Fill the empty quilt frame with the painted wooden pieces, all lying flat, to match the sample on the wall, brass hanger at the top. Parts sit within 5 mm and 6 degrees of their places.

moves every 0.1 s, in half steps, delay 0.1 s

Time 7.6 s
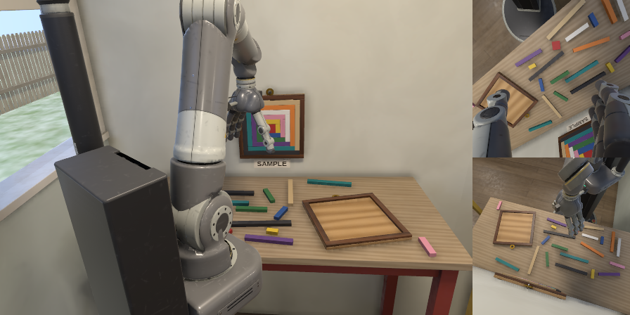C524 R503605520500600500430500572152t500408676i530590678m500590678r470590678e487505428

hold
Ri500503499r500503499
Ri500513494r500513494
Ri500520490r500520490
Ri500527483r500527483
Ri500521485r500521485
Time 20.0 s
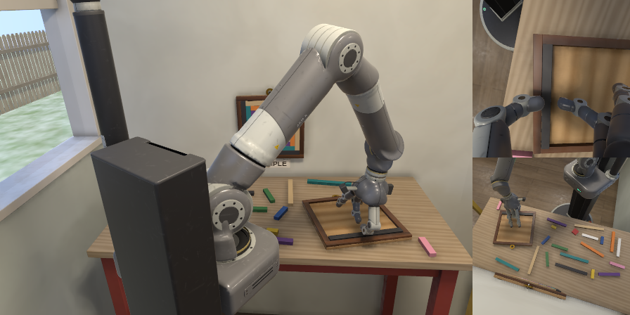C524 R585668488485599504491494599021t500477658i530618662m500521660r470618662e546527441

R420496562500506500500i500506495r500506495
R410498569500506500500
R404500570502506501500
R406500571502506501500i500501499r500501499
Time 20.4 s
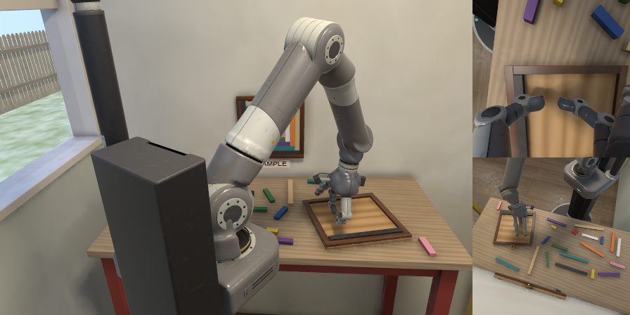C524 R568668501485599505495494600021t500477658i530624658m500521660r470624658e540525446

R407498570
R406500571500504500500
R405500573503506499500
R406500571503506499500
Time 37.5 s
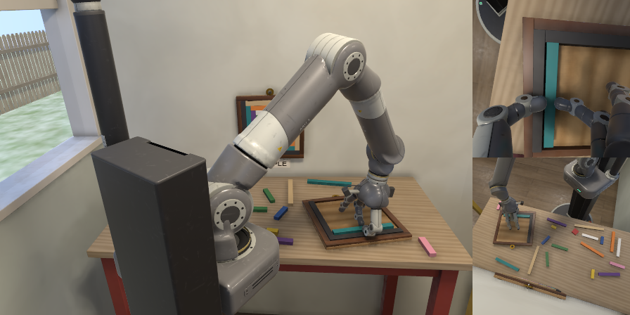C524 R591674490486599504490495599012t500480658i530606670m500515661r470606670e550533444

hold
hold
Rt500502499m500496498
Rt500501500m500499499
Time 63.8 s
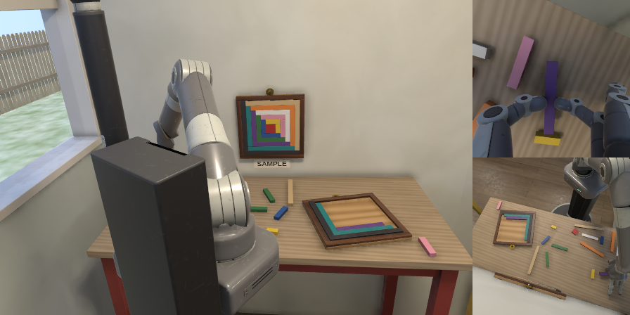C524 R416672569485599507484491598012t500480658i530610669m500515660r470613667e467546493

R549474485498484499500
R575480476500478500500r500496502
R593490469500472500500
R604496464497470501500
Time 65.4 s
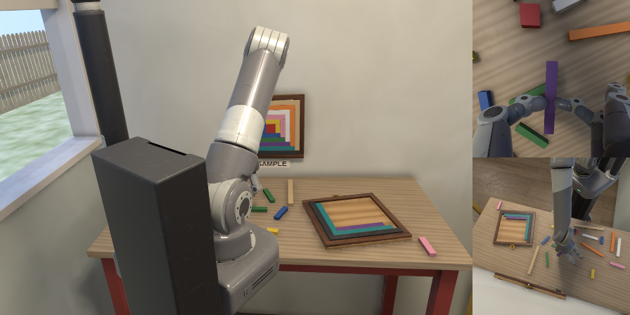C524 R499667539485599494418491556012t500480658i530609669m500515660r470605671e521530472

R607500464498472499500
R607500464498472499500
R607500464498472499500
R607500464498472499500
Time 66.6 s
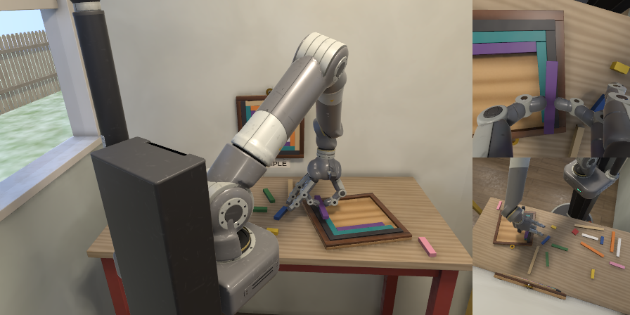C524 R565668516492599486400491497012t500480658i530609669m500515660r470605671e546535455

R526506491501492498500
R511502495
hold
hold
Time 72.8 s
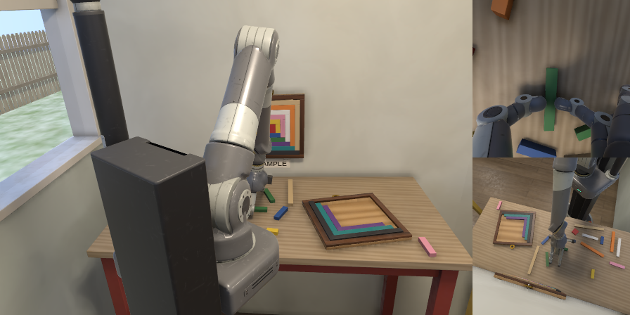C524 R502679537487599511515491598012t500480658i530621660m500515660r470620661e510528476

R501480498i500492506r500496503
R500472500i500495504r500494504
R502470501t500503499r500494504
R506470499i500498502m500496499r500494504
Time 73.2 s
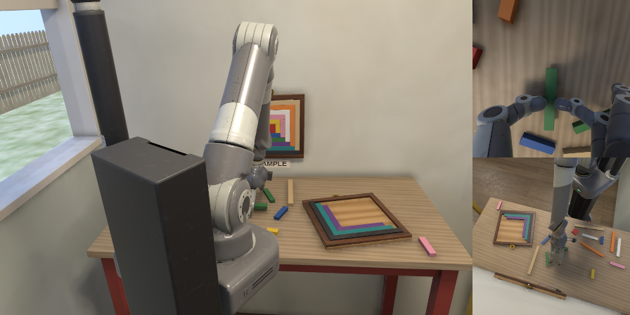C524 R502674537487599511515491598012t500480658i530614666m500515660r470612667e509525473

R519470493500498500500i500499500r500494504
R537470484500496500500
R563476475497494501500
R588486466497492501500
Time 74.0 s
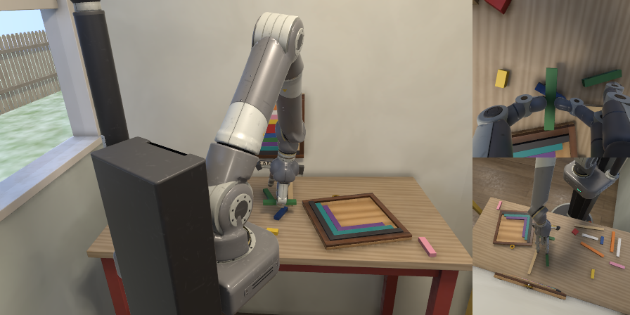C524 R531667525486599509506492599012t500480658i530607671m500515661r470607670e522521461

R610500456498490499500
R612500455497492501500
R612500455497492501500
R612500455498492499500
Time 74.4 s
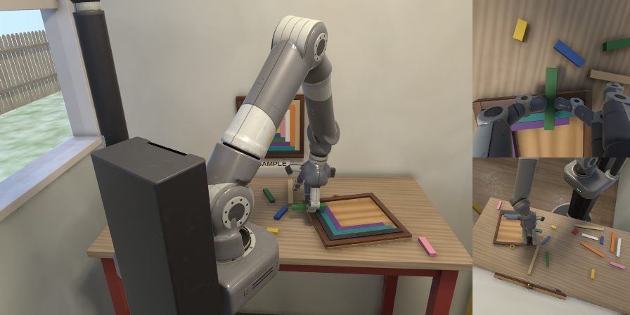C524 R555667515486599507500493600012t500480658i530607671m500515661r470607671e533524454

R610500456498492499500
R607504456498492499500
R598508462498492499500
R579512469498492499500
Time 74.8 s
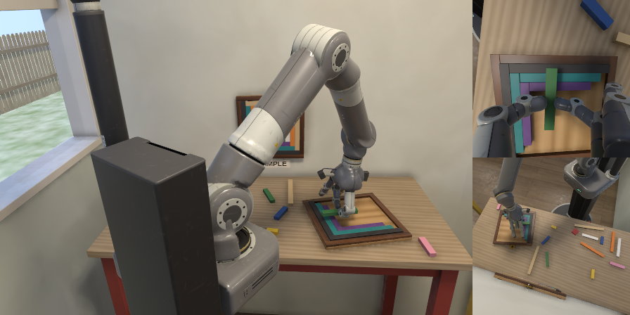C524 R579668505485599505493494600012t500480658i530607671m500515661r470607671e544529448

R559512477
R539508485499496497500
R520504492
R505500496500500500500
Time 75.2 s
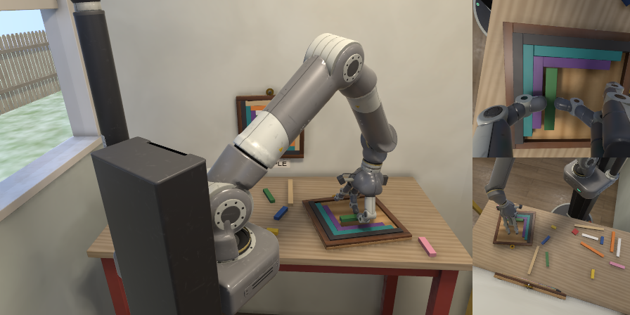C524 R590670501486599504489495599012t500480658i530607671m500515661r470607671e550534446

R500500500
hold
hold
R500508500
R500518500501502498500
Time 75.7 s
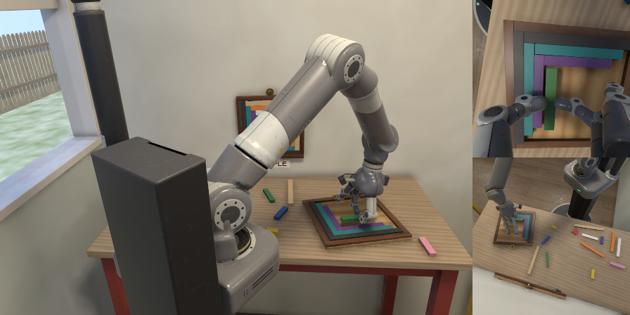C524 R590670501485599504489495599012t500480658i530607671m500515661r470607671e551534446

R499524502
R497520501499502497500
R496512495
R492504490
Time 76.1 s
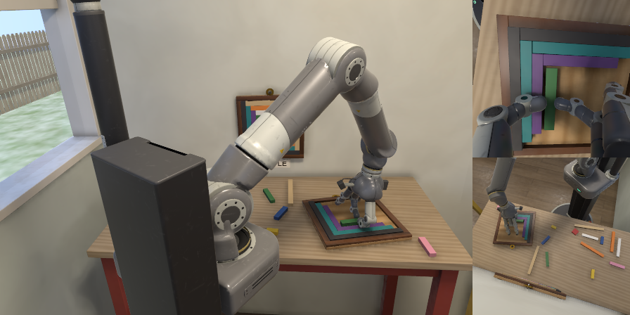C524 R590674501487599504490495599012t500480658i530607671m500515661r470607671e552536447

hold
hold
R500500500
hold
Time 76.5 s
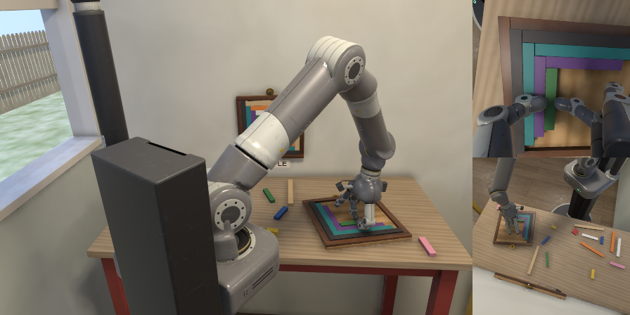C524 R589675499487599504490495599012t500480658i530607671m500515661r470607671e551535446

Rt500502499i500505496m500497498r500499500
Rt500501500i500502499m500499500
Rt500499500i500501500m500501500r500501500
Rt500497500m500502500
Rt500496500m500504500
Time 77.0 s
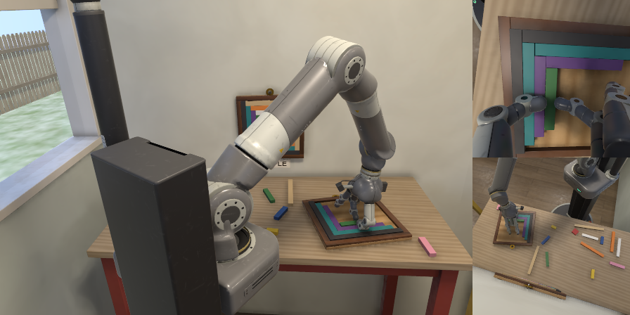C524 R589675499487599504490495599012t500480658i530607671m500516661r470606671e551535446

Rt500495500i500499501m500505500
Ri500501500
Rt500497500m500502500
R500498500
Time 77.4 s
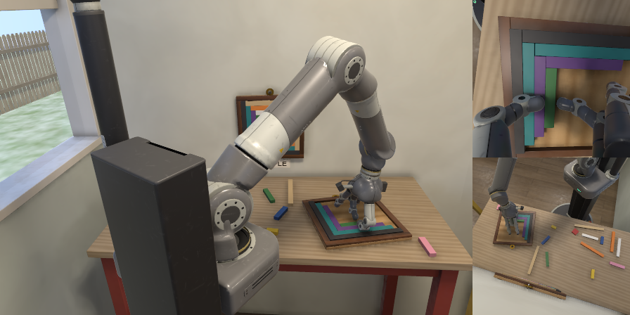C524 R589675499487599504490495599021t500476658i530608671m500520661r470607671e551535446

R500488500t500499500
R497476501500498500500t500502500i500509494r500508494
R491470506500492500500i500511492r500510493
R480472515499484502500i500509494m500500499r500511492
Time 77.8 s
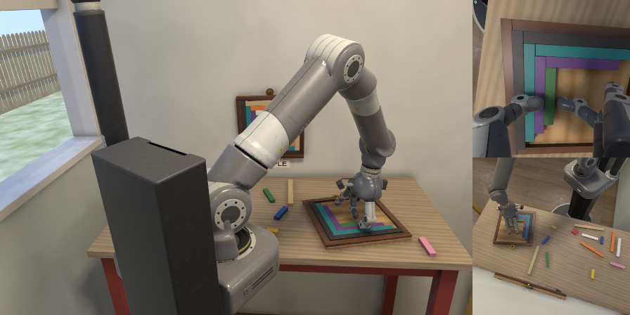C524 R589672499487599504490495599023t500475658i530607671m500521661r470609670e550534446

R462480535501468503500i500512491r500510492
R445490549502456501500i500509492
R430496561500450500500r500505495
R420498569500446500500i500505496
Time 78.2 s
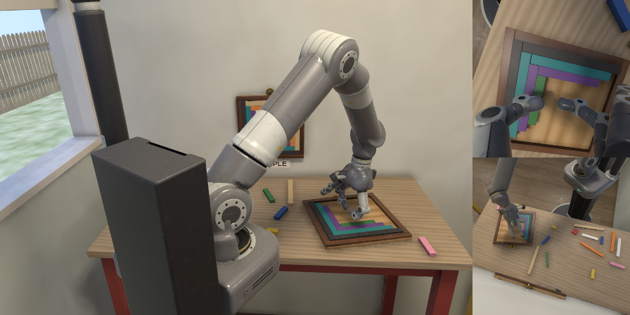C524 R582668506486599502468494595021t500476658i530620661m500521660r470621660e547532448

R417500572500446500500i500503497r500503497
R417500572502446501500r500505496
R420500571502446501500i500505496
R420500571500448500500r500503497
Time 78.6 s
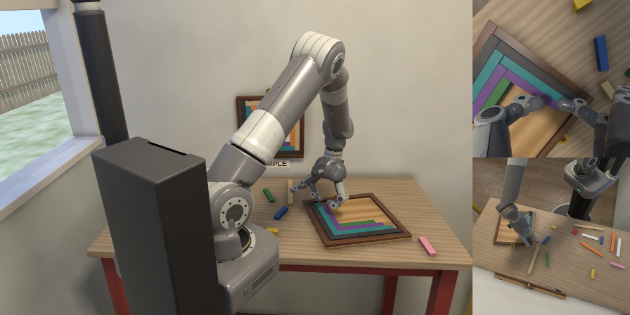C524 R564667522486599496432493573021t500476658i530619662m500521660r470622660e543534457

R417500572499448502500
R417500572501446503500
R418500570502446501500i500503497
R418500570500448500500
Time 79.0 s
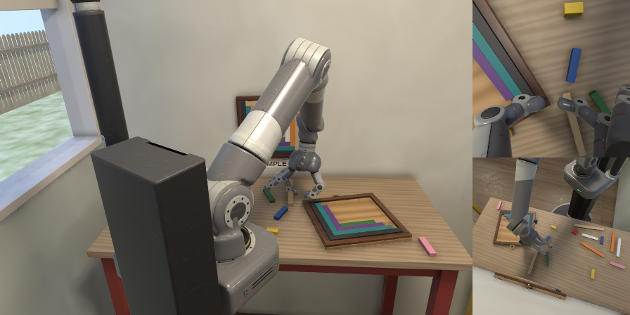C524 R546667538488599490409492540021t500476658i530623659m500521660r470624657e538538468

R417506569500448500500
R421512567502448501500i500504497
R435520557502452501500
R448524545500460500500i500502498
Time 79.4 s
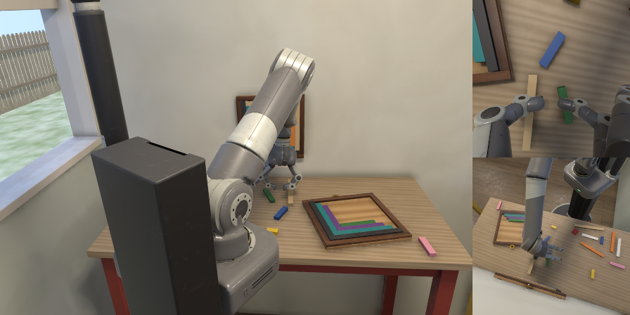C524 R528669553492599486400492500021t500476658i530623659m500521660r470625657e531546480

R465522530500472500500
R479514517500482500500
R491506506
R498502503502498501500
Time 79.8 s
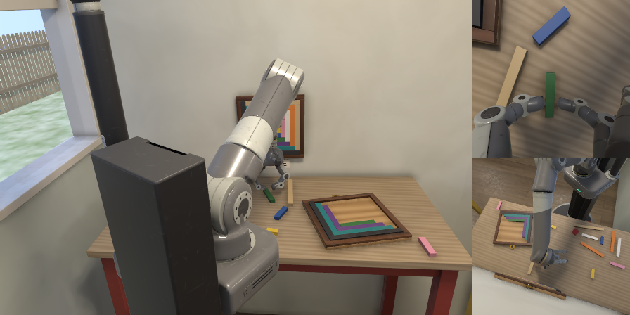C524 R520673560495599484403491477021t500476658i530625657m500521660r470625657e527552488

hold
hold
R502514497500502500500
R503528495
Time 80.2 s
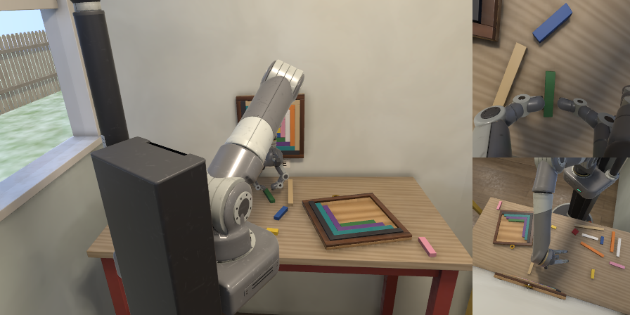C524 R520674561495599484403491476021t500476658i530625657m500521660r470625657e527553488

R502528497
R501518498
hold
R500502500
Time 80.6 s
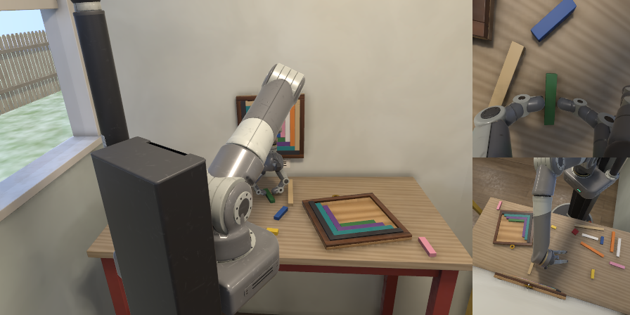C524 R520679560495599484403491477021t500476658i530625657m500521660r470625657e528556489

hold
hold
Rt500504500m500496500
Rt500505500m500495500
Rt500505500m500495500
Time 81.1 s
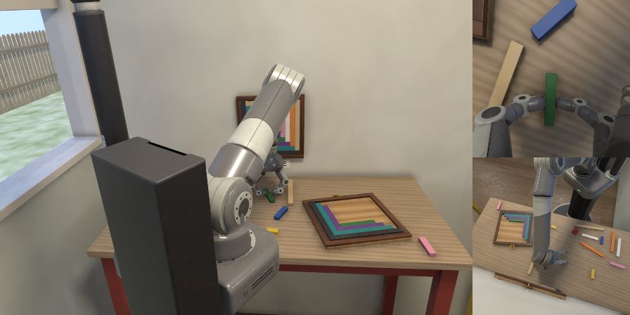C524 R520679560495599484403491477017t500478658i530625657m500519660r470625657e528556489

Rt500504500m500495500
Rt500499500m500499500
Rt500500499i500498502m500497498r500498502
Rt500501498i500493506m500496497r500493506
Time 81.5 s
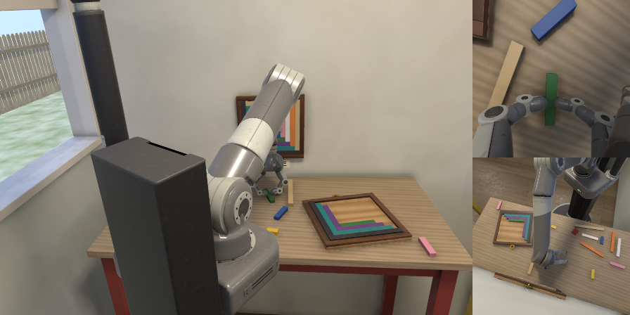C524 R520679560495599484403491477012t500481658i530625657m500516661r470624657e528556489

R501492498t500502499i500493506m500496498r500493506
R501484498i500492506r500492506
R500474500i500492506r500492506
R500470500i500492506r500492506
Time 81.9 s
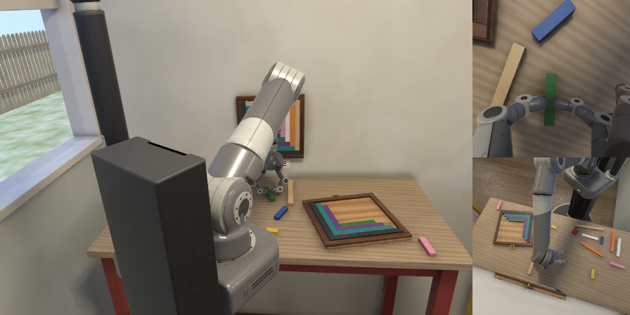C524 R520677560495599484403491477012t500480658i530616664m500515660r470616664e528554489

R501470498i500493505r500493505
R506472495500502500500
R521472483
R537474470500502500500
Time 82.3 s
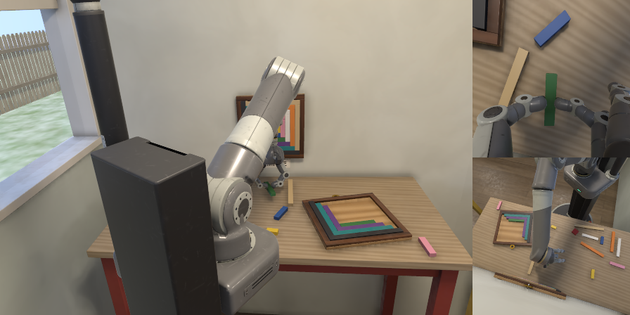C524 R521670559495599485403491477012t500480658i530609669m500515660r470608669e527550486

R557482454500504500500
R571492442500506500500
R580496436
R583498435499504502500i500498501r500499501
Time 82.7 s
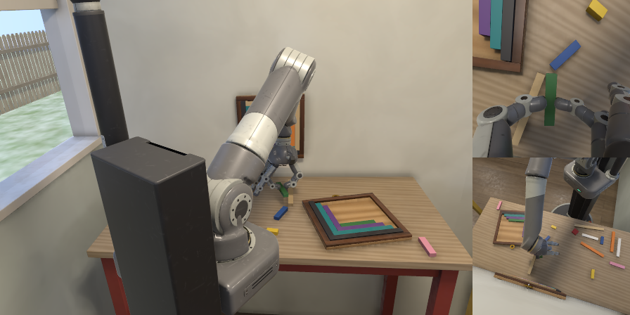C524 R535667548495599485402492480012t500480658i530609669m500515660r470608670e533544478

R582500432497506501500
R582500432498506499500
R582500432i500498501r500502499
R584500434500504500500
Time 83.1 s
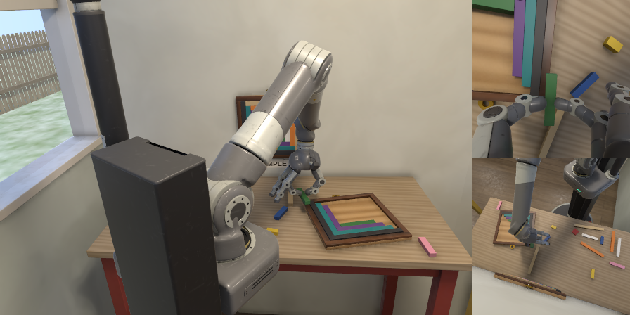C524 R555667532494599485402492484012t500480658i530606671m500515660r470608670e542539465

R583502435498506499500t500503498r500503497
R578504439498506499500r500504497
R564508449500504500500
R552512458500504500500
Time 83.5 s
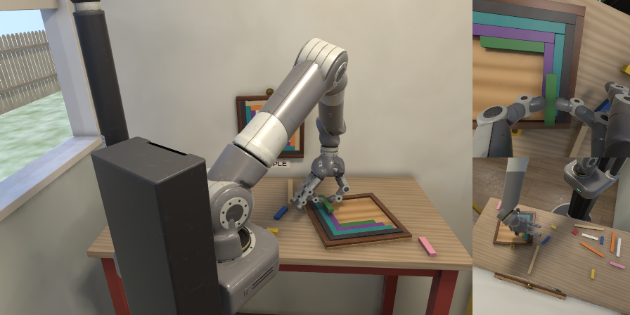C524 R571668518494599485401492487012t500480658i530605671m500516660r470610669e547538457

R536510471
R521506483498502499500
R507504493
hold
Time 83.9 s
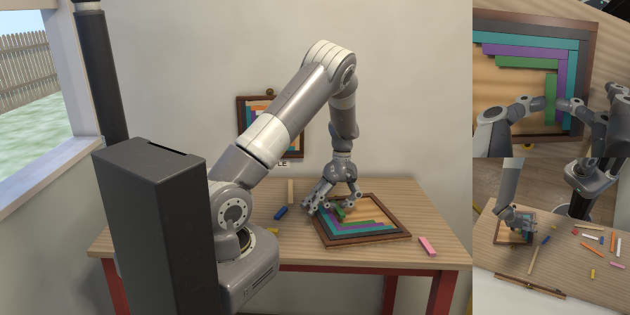C524 R577670514493599485401492489012t500480658i530605671m500516660r470611668e549539455

R500500500
hold
R500500500
R501510498
R502518497503502499500
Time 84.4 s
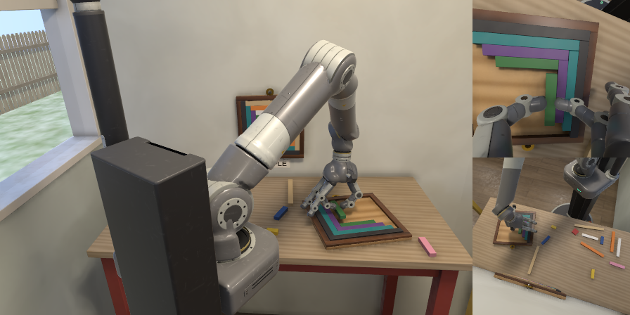C524 R577670514494599485401492489012t500480658i530605671m500516660r470611668e549539455

R502522497
R501520496
R496512492
R492504490
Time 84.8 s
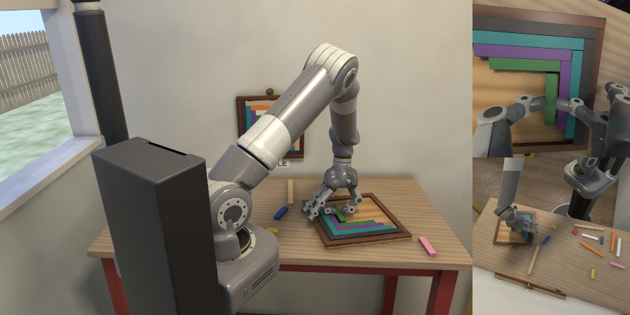C524 R577675513494599486401492490012t500480658i530605671m500516660r470611668e551541455

R493500493
hold
hold
hold
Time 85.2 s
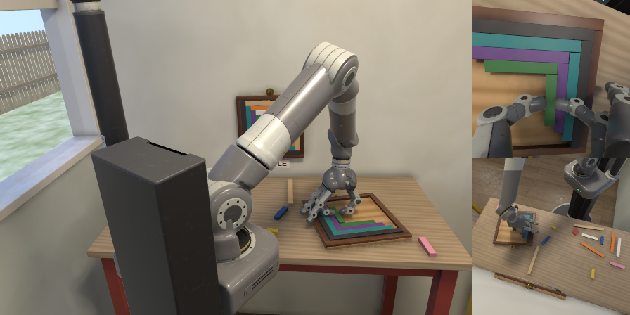C524 R576675512494599486401492490012t500480658i530605671m500516660r470611668e551540455

Rt500502499m500497499r500502498
Rt500501500m500499500r500501499
Rt500499500m500501500r500501500
Rt500498500m500502500
Rt500496500m500504500
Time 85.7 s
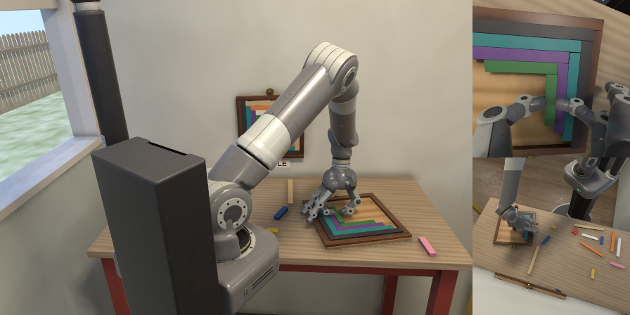C524 R576675512494599486401492490013t500480658i530605671m500516660r470609669e551540455

Rt500497500i500509494m500505500r500508494
Ri500514491r500511492
Ri500514490r500511492
R500496500i500510492r500507494
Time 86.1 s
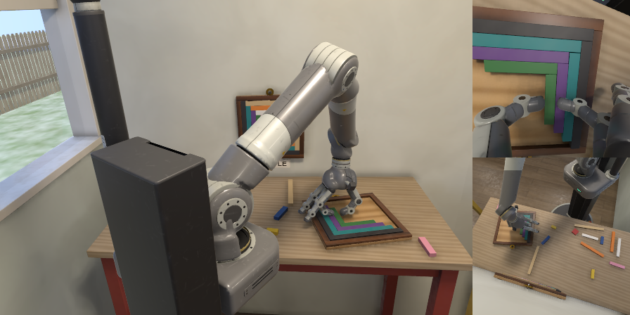C524 R576675512494599486401492490021t500477658i530619662m500521660r470620661e551540455

R500486500r500504496
R497476501500502500500r500503497
R488470504500506500500i500505496r500505496
R473472508500512500500
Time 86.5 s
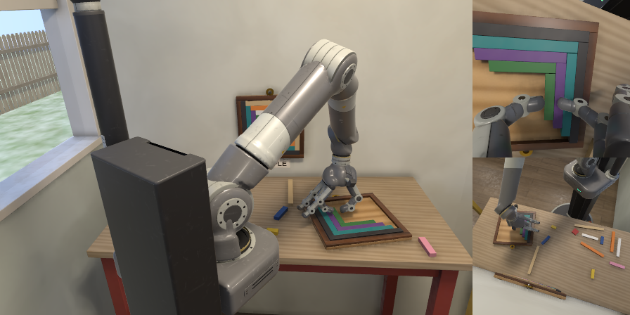C524 R575671512494599486401492491021t500477658i530619662m500521660r470621661e550538454

R447480517500524500500i500505496r500503497
R423490525499534502500
R404494531499538502500
R392500535499540502500
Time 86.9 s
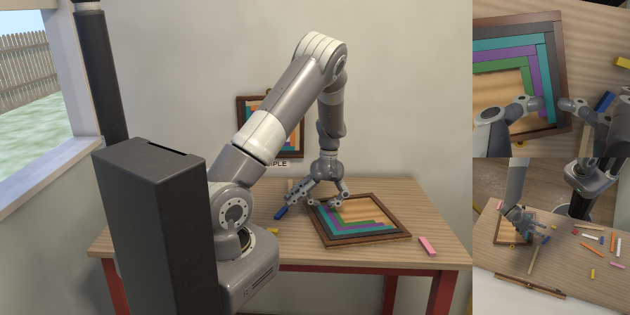C524 R562668516491599488401492512021t500476658i530623658m500521660r470624657e544534455

R389504536500540500500i500502498
R394510535502538501500
R409520528501536503500
R429526522501530503500i500503497
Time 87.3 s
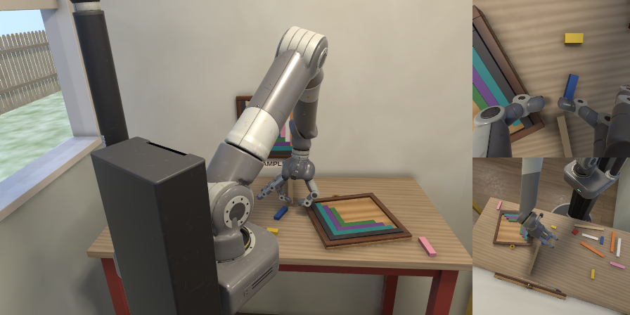C524 R538669525487599491409492541021t500476658i530623659m500521660r470624657e536531461

R453522516501522503500
R470514509502514501500
R486506503
hold
